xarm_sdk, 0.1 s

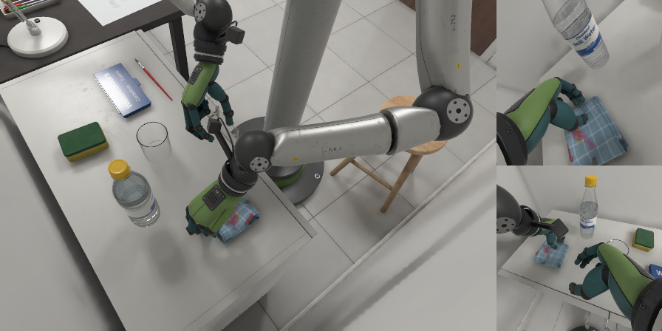R 482 138 107, -6 57 -82, 99 -10 -14, 40, tips 15 19 124, 24 74 126, 6 75 126, -9 40 66, -21 39 60. L 612 254 22, -4 2 -100, -99 12 5, 25, tips 15 -27 124, 24 -67 126, 6 -67 125, -10 -41 66, -21 -39 59. Camera 749 451 684, -38 -31 -87, -71 70 6
right.set_servo_cartesian([481.5, 138.0, 107.0, -170.1, -33.9, 78.9])
right.set_gripper_position(357)
right.move_thumb(14.6, 19.1, 124.2)
right.move_index(23.8, 74.3, 125.5)
right.move_middle(6.3, 74.5, 125.7)
right.move_ring(-9.5, 40.2, 65.8)
right.move_little(-21.4, 39.0, 59.8)
left.set_servo_cartesian([612.3, 253.8, 21.6, 177.4, 0.7, -97.0])
left.set_gripper_position(218)
left.move_thumb(15.0, -27.1, 124.3)
left.move_index(23.7, -66.6, 125.7)
left.move_middle(5.8, -66.6, 125.3)
left.move_ring(-9.6, -40.6, 65.9)
left.move_little(-21.1, -38.9, 59.2)

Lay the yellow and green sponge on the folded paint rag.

right.set_servo_cartesian([481.9, 137.7, 106.8, -170.1, -33.9, 78.9])
right.set_gripper_position(359)
right.move_thumb(14.7, 18.9, 124.2)
right.move_index(23.8, 73.5, 125.7)
right.move_middle(5.5, 74.5, 125.3)
right.move_ring(-9.5, 39.9, 65.1)
right.move_little(-21.1, 38.9, 59.4)
left.set_servo_cartesian([628.5, 248.9, 21.6, 179.4, 0.8, -97.0])
left.move_thumb(15.0, -26.7, 124.4)
left.move_index(24.0, -67.1, 125.7)
left.move_middle(6.2, -67.3, 125.5)
left.move_ring(-9.6, -40.7, 66.0)
left.move_little(-20.8, -38.9, 59.3)
